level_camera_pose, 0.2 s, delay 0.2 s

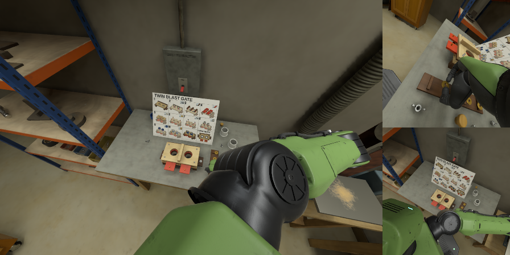R 127 733 249, 0 100 0, -94 0 34, 7, tips 18 31 106, 18 62 108, 7 44 64, -10 42 58. Base. Head -49 52. Camera 767, 0 78 62, 100 0 0
R532683312500600500406500534007t500500500i500500500m500500500r500500500 B500500500 E500500

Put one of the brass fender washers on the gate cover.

R525678317500600500405500533000t501505498i501496498
